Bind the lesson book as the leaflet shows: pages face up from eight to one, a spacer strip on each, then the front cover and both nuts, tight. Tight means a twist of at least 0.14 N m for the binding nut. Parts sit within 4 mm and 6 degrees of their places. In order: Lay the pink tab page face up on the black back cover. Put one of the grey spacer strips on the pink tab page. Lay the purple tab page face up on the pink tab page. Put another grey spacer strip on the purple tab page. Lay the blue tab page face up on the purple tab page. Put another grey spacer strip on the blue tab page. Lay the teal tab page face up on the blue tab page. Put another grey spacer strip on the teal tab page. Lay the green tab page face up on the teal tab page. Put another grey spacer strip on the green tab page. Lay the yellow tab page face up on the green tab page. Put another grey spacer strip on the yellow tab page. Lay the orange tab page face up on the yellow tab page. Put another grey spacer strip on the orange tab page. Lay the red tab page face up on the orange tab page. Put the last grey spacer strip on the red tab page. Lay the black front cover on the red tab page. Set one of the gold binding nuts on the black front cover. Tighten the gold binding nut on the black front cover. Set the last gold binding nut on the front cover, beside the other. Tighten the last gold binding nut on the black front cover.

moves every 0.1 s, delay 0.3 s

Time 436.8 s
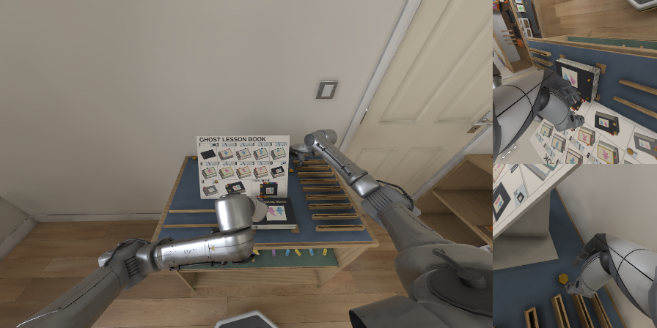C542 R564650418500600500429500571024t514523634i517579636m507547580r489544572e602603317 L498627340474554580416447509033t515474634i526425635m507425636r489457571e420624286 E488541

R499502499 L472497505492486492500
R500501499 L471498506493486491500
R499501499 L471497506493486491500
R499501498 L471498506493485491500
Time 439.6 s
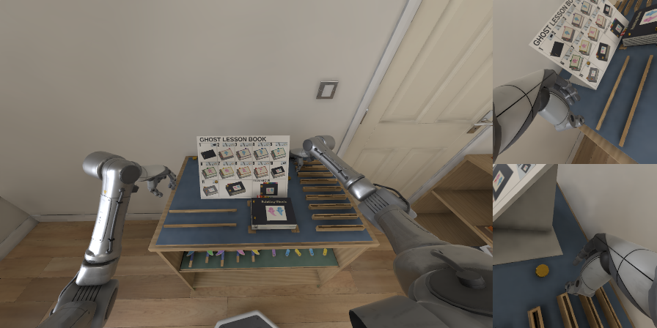C542 R564657418500600500429500571024t514522634i517579636m507547580r489544572e601605316 L419629354498600501447500415033t515474634i526425635m507425636r489457571e404632266 E488541

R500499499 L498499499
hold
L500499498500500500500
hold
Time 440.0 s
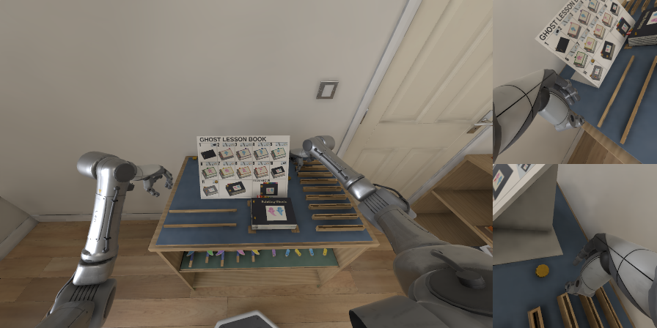C542 R564658418500600500429500571024t514522634i517579636m507547580r489544572e601606316 L416629354501600501450501413033t515474634i526425635m507425636r489457571e403631266 E488541

R499498497
R498497494
R496496490
R494495487
R492495484
R492496481
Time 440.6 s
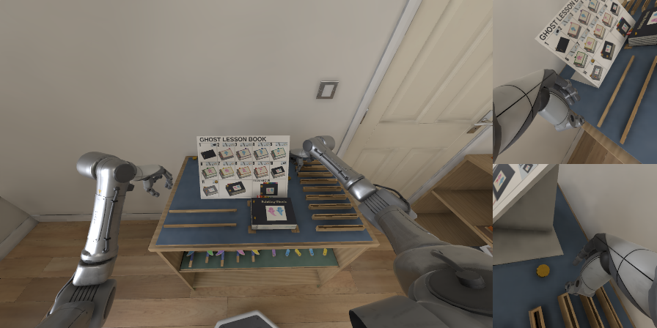C542 R564657417500600500429500571024t514522634i517579636m507547580r489544572e601606316 L416629354501600501450501413033t515474634i526425635m507425636r489457571e403631266 E488541

R492498481
R492500482500500500500
R493501485
R494502487
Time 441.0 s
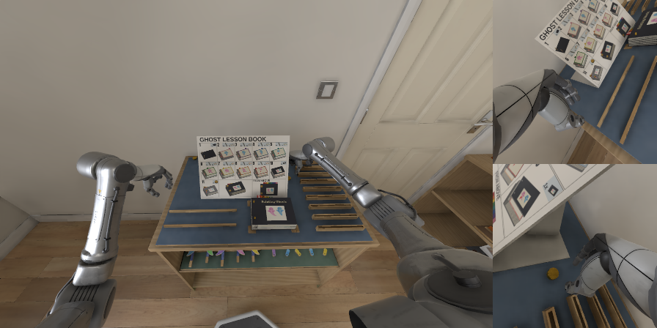C542 R561656411500600500429500571024t514522634i517579636m507547580r489544572e605608311 L416629354501600501450501413033t515474634i526425635m507425636r489457571e403631266 E488541

R496501490
R497500492
R498499495
hold
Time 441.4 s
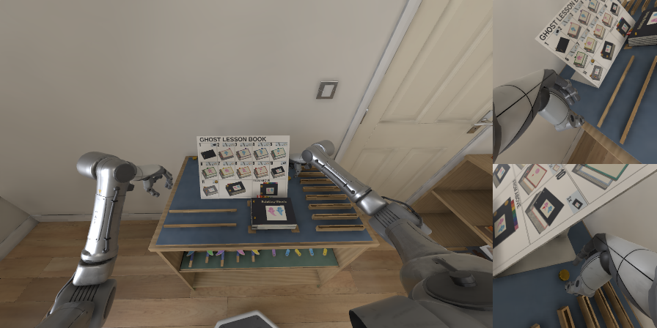C542 R558657405500600500429500571024t514522634i517579636m507547580r489544572e607611307 L416629354501600501450501413033t515474634i526425635m507425636r489457571e403631266 E488541

hold
hold
hold
R499501499
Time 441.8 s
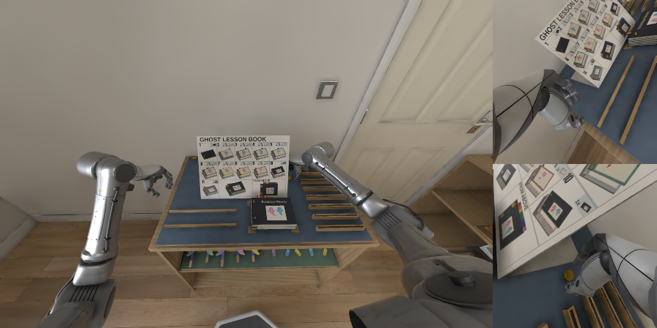C542 R557657403500600500429500571024t514522634i517579636m507547580r489544572e608612306 L416629354501600501450501413033t515474634i526425635m507425636r489457571e403631266 E488541

R499503499
R499505499
R500506499
R500507499
R500506499
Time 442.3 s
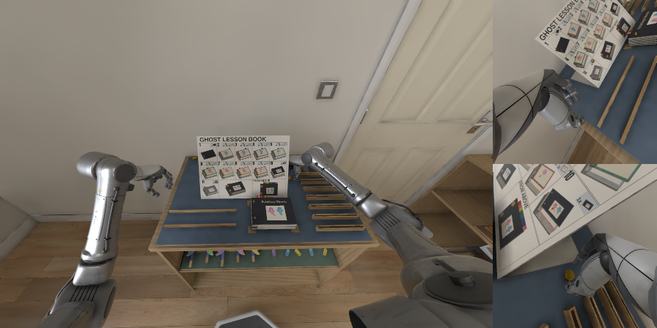C542 R557658404500600500429500571024t514522634i517579636m507547580r489544572e607612306 L416629354501600501450501413033t515474634i526425635m507425636r489457571e403631266 E488541

R500504499
R500503499
R500502499
R499502499
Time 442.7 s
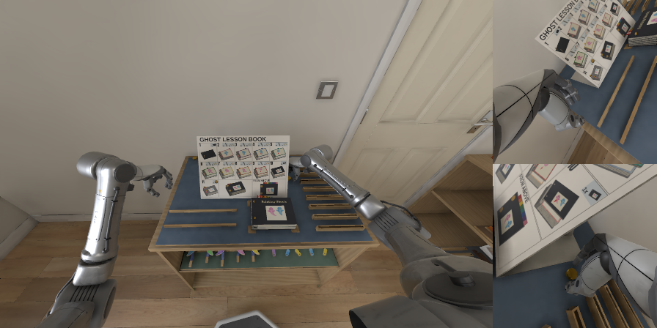C542 R557661404500600500429500571024t514522634i517579636m507547580r489544572e607613306 L416629354501600501450501413033t515474634i526425635m507425636r489457571e403631266 E488541

hold
hold
hold
Rt501505500i500496500
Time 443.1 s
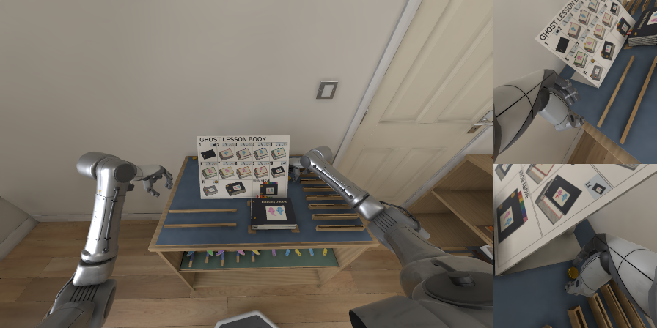C542 R557663404500600500429500571024t514522634i517579636m507547580r489544572e606613305 L416629354501600501450501413033t515474634i526425635m507425636r489457571e403631266 E488541

Rt501506500i499494500
Rt501506500
Rt501505500i500494500
Rt501505500i501493500
Rt501505500i501493500
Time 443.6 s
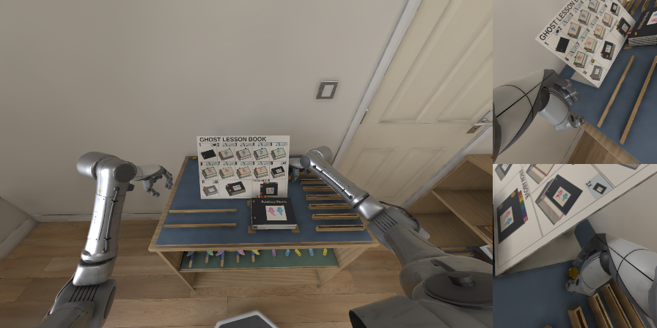C542 R557663404500600500429500571019t514526634i517576636m507547580r489544572e606614305 L416629354501600501450501413033t515474634i526425635m507425636r489457571e403631266 E488541

Rt500502500i499498500
Rt500505498i500493498m500500499r500500499
Rt501511497i502488496m500500497r500500497
Rt501515496i502484495m500500496
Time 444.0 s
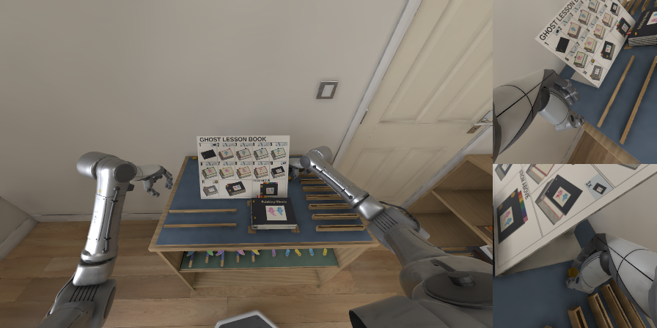C542 R557663404500600500429500571011t515531635i517570636m507547581r489544572e606614305 L416629354501600501450501413033t515474634i526425635m507425636r489457571e403631266 E488541

Rt501515496r500500497
Rt501516496i502486496m500500497r500500497
Rt501516496m500500497r500500497
Rt501516496m500500497r500500497
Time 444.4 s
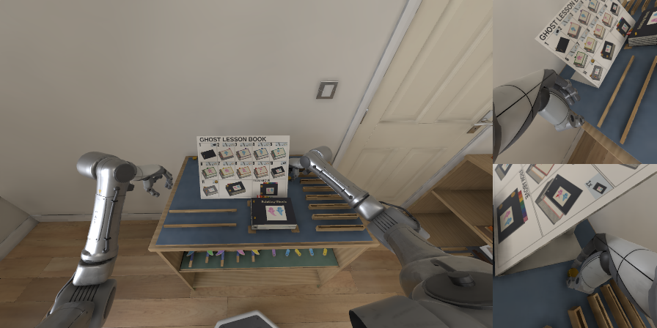C542 R557663404500600500429500571009t515531634i516567635m507547577r489544569e606614305 L416629354501600501450501413033t515474634i526425635m507425636r489457571e403631266 E488541

Rt501515495m500500497r500500497
R500497499t501515495m500500497r500501497
R501493499t501515495i502485495m500500497r500501497
R502489499t501514496m500500497
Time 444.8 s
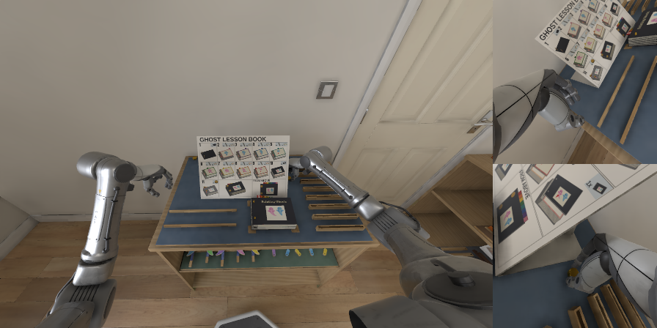C542 R557663404500600500429500571009t516532634i517568636m507547574r489544565e606614305 L416629354501600501450501413033t515474634i526425635m507425636r489457571e403631266 E488541

R504486499t501514496m500500497r500501498
R508484497t501514496m500501498
R514483495t501515496m500501498r500501499
R519483492t501515496r500501499
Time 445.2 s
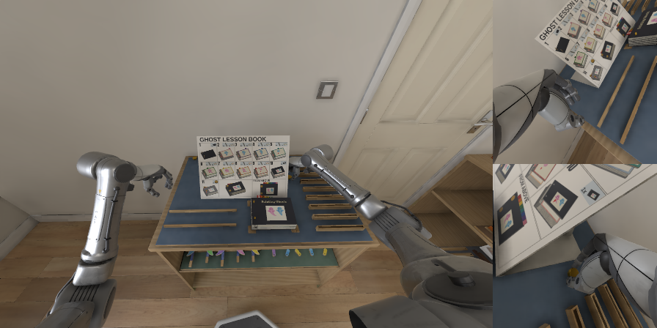C542 R558660404500600500429500571009t516532634i516568636m507548570r489545562e607613306 L416629354501600501450501413033t515474634i526425635m507425636r489457571e403631266 E488541

R523482489t501515496
R521482482500499500500t501515496
R517483473500497500500t501515496
R511485465500495500500t501515496 L499499499
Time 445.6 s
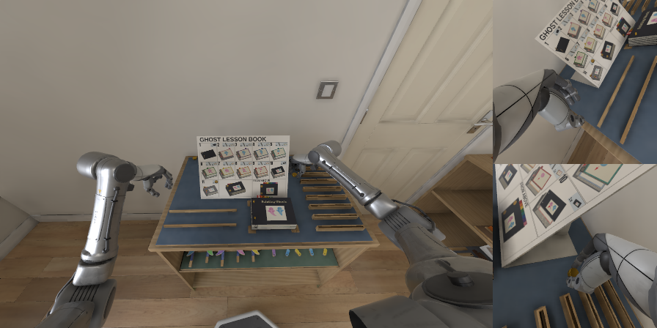C542 R564654402500600500429500571009t516532634i516567636m507549567r489546560e612610304 L416629354501600501450501413033t515474634i526425635m507425636r489457571e403631266 E488541

R505487459499494500500t500515496
R499489457499493500500t500515496
R495490457499492500500t500515496
R490490459499492500500t500515496
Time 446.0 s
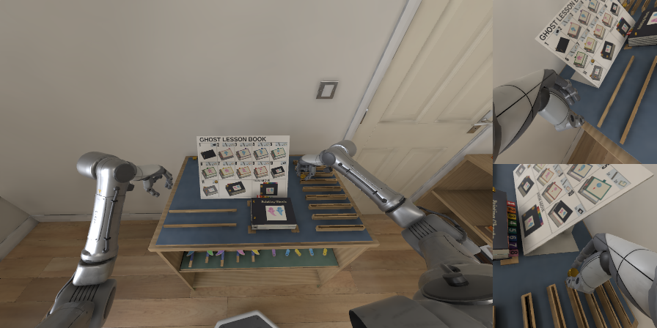C542 R571647391500600501426500567009t515532634i516567635m507548567r489546560e622607296 L416629354501600501450501413033t515474634i526425635m507425636r489457571e402631266 E488541

R483490462499492500500t500515496
R475491466499492500500t500515496
R468492471499491501500t500515496e496505500
R464493476499491501500t500515496
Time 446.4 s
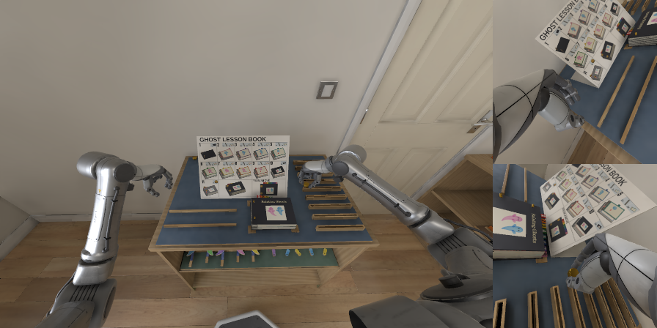C542 R569644376501600501420500560010t515532634i516567635m507548567r489546560e630605285 L416629354501600501450501413033t515474634i526425635m507425636r489457571e402631267 E488541

R461493479499491500500t500515496
R460494482499492500500t500515496
R459496485500492500500t500515496
R458498490500492501500t500515496
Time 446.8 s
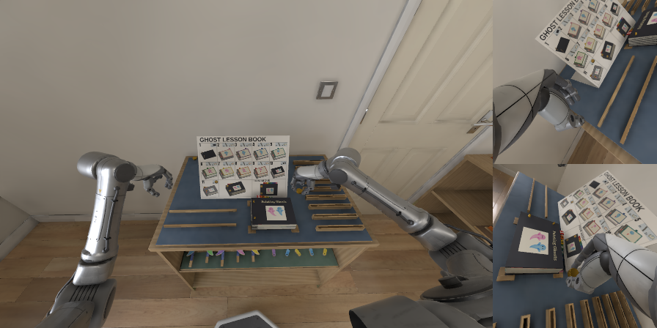C542 R558641364500600501414500550010t515532634i516567635m507548567r489546560e630606284 L416629355501600501450501413033t515474634i526425635m507425636r489457571e402631267 E488541

R457499494500492501500t500515496
R459500498500494500500t500515496e472513524
R462501501500495500500t500515496
R465502501500495500500t500515496
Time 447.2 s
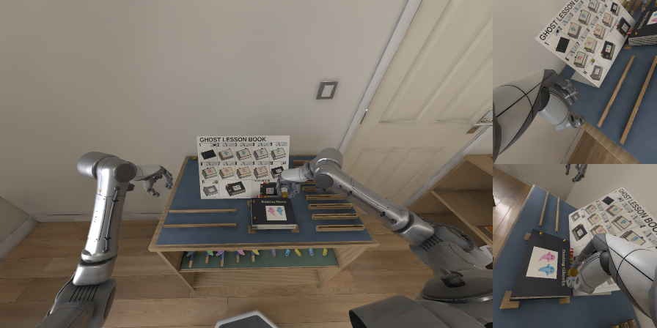C542 R539640358501600500408500539009t515532634i516567635m507548567r489546560e624609290 L416629354500600501450501413033t515474634i526425635m507425636r489457571e403631267 E488541

R467501501500495501500t500515496
R471501501500496501500t500515496
R474501501500496500500t500515496
R478502501501497500500t500515496
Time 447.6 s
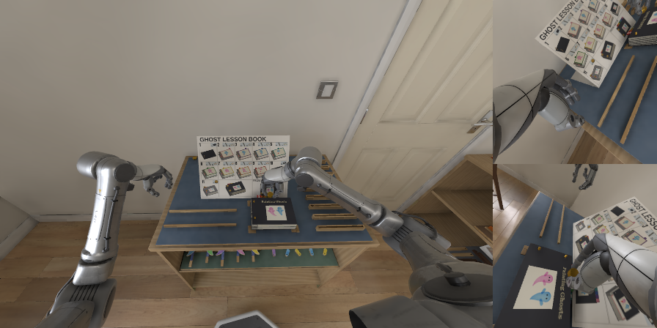C542 R524641358501600500405501532009t515532634i516567635m507548567r489546560e614613299 L416629354500600501450501413033t515474634i526425635m507425636r489457571e403631266 E488541

R480503500t500515496
R484504499500499501500t500515496
R488505499t500515496
R491505499t500515496
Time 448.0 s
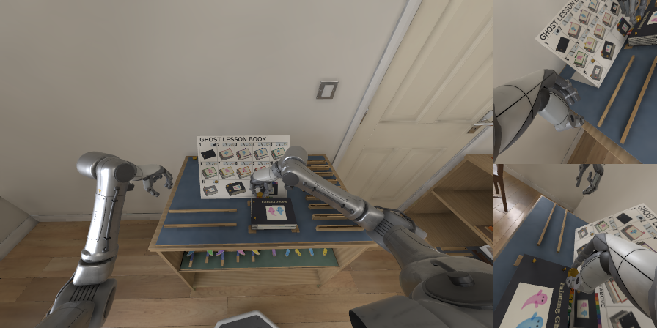C542 R515641359501600500404501527009t515532634i516567635m507548567r489546560e605615305 L416629354501600501450501413033t515474634i526425635m507425636r489457571e403631266 E488541

R493504499t500515496
R496502499t500515496
Rt500515496
Rt500515496
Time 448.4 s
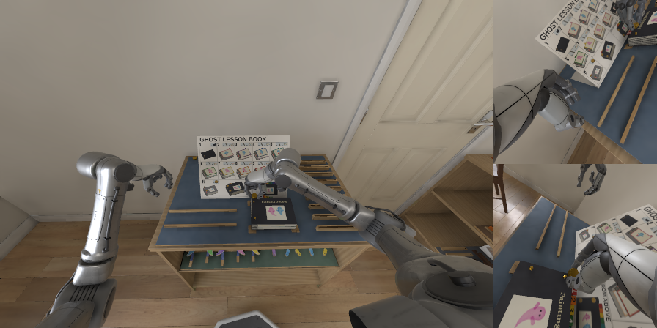C542 R509644359500600500404500526009t515532634i516567635m507548567r489546560e601617306 L416629354501600501450501413033t515474634i526425635m507425636r489457571e403631266 E488541

R500499499t500515496
Rt500515496
Rt500515496
Rt500515496
R501500499t499515496
Rt499515496
Rt499515496
Rt499515496
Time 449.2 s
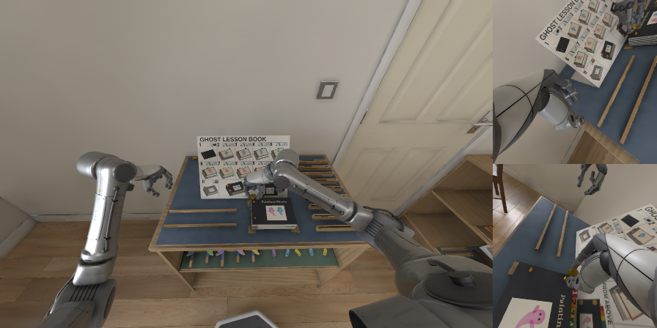C542 R508645359500600500404500526009t515532634i516567635m507548567r489546560e600618306 L416629354501600501450501413033t515474634i526425635m507425636r489457571e403631266 E488541

Rt499515496
Rt499515496
R500500499501500500500t499515496
R500500498t499515496
R501500496502500500500t499515496
R501501496t499515496
R501502496t499515496
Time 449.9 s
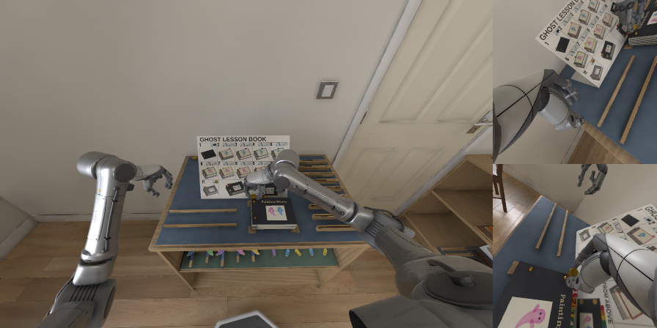C542 R508645359500600500404500526009t515532634i517567635m507548567r489546560e601618306 L416629354501600501450501413033t515474634i526425635m507425636r489457571e403631266 E488541

R500503497501500500500t499515496
R500503498t499515496
R500503499t499515496
R500502499t499515496
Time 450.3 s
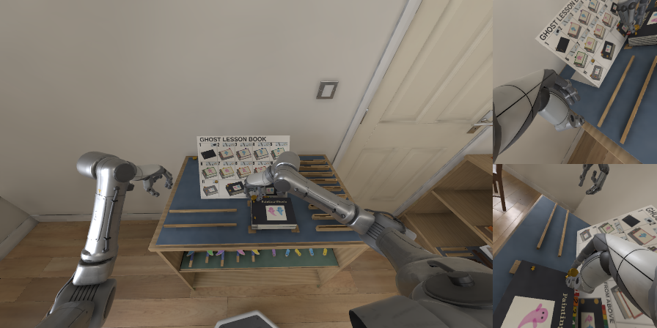C542 R508646358500600502404500526009t515532634i517567635m507548567r489546560e601619304 L416629354501600501450501413033t515474634i526425635m507425636r489457571e403631267 E488541

R500502499t499515496
Rt499515496
Rt499515496
Rt499515496
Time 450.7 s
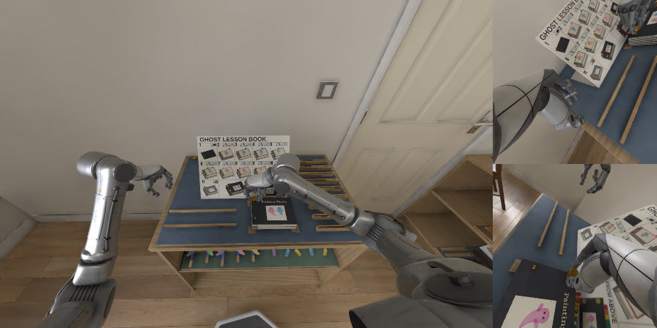C542 R508647358500600503404499526009t515532634i517567635m507548567r489546560e601619304 L416629354501600501450501413033t515474635i526425635m507425636r489457571e403631266 E488541

Rt499515496
Rt499515496
Rt499515496
Rt499515496
R500500499t499515496
R500501499t499515496
Rt499515496
R500500499t499515496
R500500499t499515496
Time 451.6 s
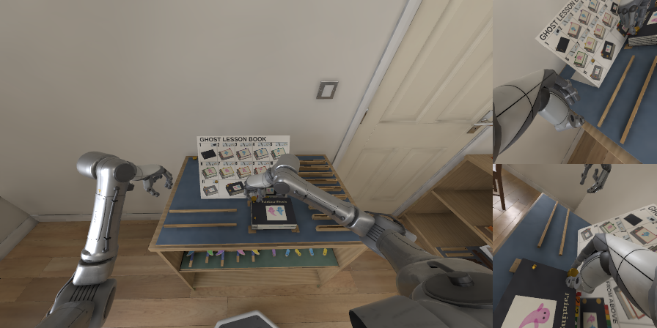C542 R508648358500600503404499526009t515532634i517567635m507548567r489546560e601620303 L416629354501600501450501413033t515474634i526425635m507425636r489457571e403631266 E488541

R500501498t499515496
Rt499515496
R500500499t499515496
R500500499t499515496
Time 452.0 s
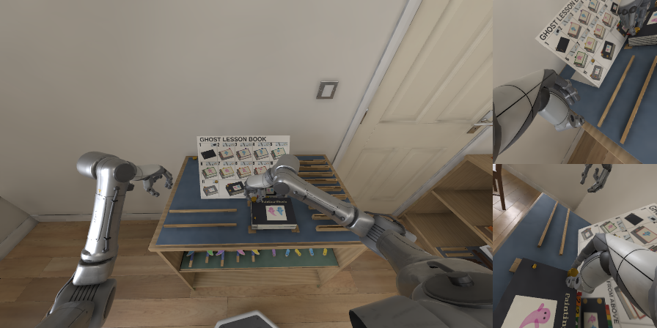C542 R508649358500600503404499526009t515532634i517567635m507548567r489546560e601620303 L416629354501600501450501413033t515474634i526425635m507425636r489457571e403631266 E488541

R500501499t499515496
Rt499516495
R500500499t499515495
R500500499t498516495
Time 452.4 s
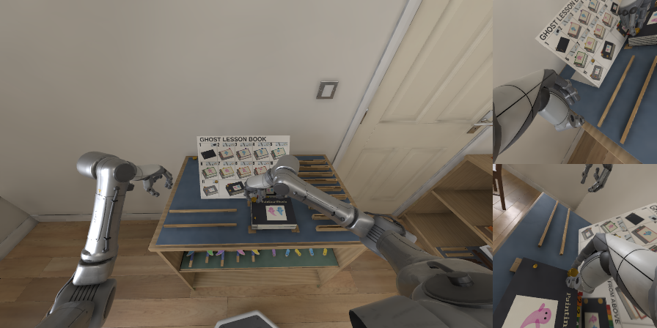C542 R508649358500600503404499526009t515532634i517567635m507548567r489546560e601620303 L416629354501600501450501413033t515474634i526425635m507425636r489457571e403631266 E488541

R500501499t498515496
Rt498515496
R500499499t498515496
Rt498516496
Rt498516496
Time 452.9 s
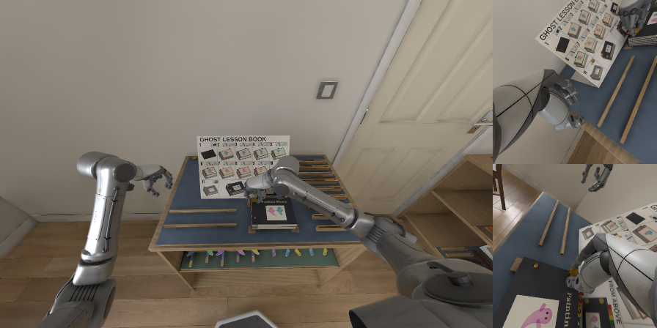C542 R508650358500600503404499526009t515532634i517567635m507548567r489546560e601620303 L416629354501600501450501413033t515474634i526425635m507425636r489457571e403631267 E488541

Rt498516495
Rt498515495
Rt498515495
R500499500t501514496i502487496
Rt501512497i502488496
Rt501511497i502489497
Rt501511497i502490497
Rt501510497
Rt501510497
Rt501510498i501491497
Rt501510498
hold
Rt501510498i501491498
Rt501510498
Rt501510498
Rt501509498
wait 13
R500500499500502500500
R500500499500508500500
R500500499500514500500
R500499499500516500500
R501499499500516500500
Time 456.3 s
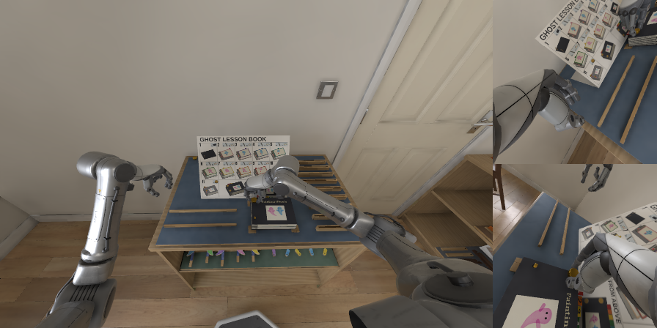C542 R508650358500600503404499527010t515531634i517567636m507548567r489546560e601620303 L416629354501600501450501413033t515474635i526425635m507425636r489457571e403631267 E488541

R501500499501516500500
R500500500501517500500
R500500499501517500500
R500500499500516500500
